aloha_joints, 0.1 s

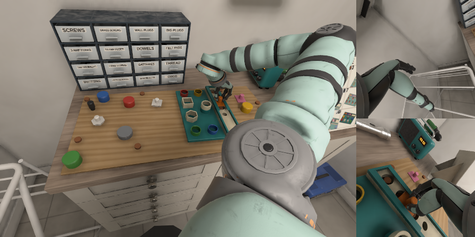R joints 87 115 -110 108 -141 103 -75, 269 -631 65, 2 -3 -100, -54 -84 1, 12, tips 13 26 104, 21 50 105, 5 51 105. L joints 115 75 -69 105 125 -108 91, 481 201 369, 0 0 -100, -100 0 0, 81, tips 13 10 103, 18 -89 104, 3 -90 105. Torso joints 272. Base. Head -52 42. Camera 94 -67 491, 39 -58 -71, -78 -62 8
[2.008, 1.317, -1.196, 1.831, 2.186, -1.881, 1.589, 1.00, 0.013, 0.010, 0.103, 0.018, -0.089, 0.104, 0.003, -0.090, 0.105, 1.526, 2.013, -1.921, 1.883, -2.467, 1.790, -1.316, 0.15, 0.013, 0.026, 0.104, 0.021, 0.050, 0.105, 0.005, 0.051, 0.105, 0.272, 0.000, 0.000, 0.000, -0.899, 0.738]

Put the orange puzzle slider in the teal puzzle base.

[2.008, 1.317, -1.196, 1.831, 2.187, -1.881, 1.589, 1.00, 0.013, 0.010, 0.103, 0.018, -0.089, 0.104, 0.003, -0.090, 0.105, 1.516, 1.940, -1.916, 1.747, -2.422, 1.743, -1.354, 0.00, 0.016, 0.041, 0.100, 0.019, 0.042, 0.102, 0.005, 0.043, 0.102, 0.272, 0.000, 0.000, 0.000, -0.897, 0.737]
